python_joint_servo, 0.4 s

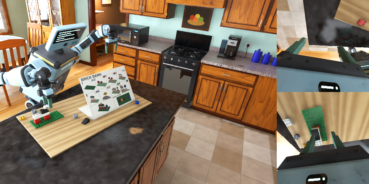R joints 70 110 -28 116 111 -99 135, 313 -515 146, 0 0 -100, 87 -49 0, 54. L joints 162 46 -105 87 -59 110 14, 470 302 294, 0 0 -100, -47 -88 0, 110. Torso joints 405. Base. Camera 1024 -1449 831, -13 87 -47, 98 18 7
right.servo_j([1.229, 1.916, -0.491, 2.024, 1.930, -1.723, 2.359])
right.gripper.move(0.054)
left.servo_j([2.834, 0.812, -1.826, 1.523, -1.036, 1.926, 0.250])
left.gripper.move(0.110)
torso.move(0.405)
base.move(0.000, 0.000, 0.000)

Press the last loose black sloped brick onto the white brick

right.servo_j([1.109, 1.782, -0.295, 1.956, 1.873, -1.833, 2.398])
left.servo_j([2.831, 0.810, -1.827, 1.521, -1.036, 1.925, 0.249])
